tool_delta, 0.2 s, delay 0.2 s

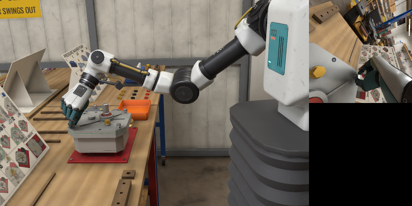R -302 422 1047, -38 91 13, -32 0 -95, 4, tips 15 33 124, 16 59 125, 6 45 62, -10 43 56, -22 41 51. Base. Camera 1442, -1 32 95, 100 4 0

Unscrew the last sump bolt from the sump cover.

R499501500527514575507t500495500i499506500m500499509r500497508l500498505 B500500500
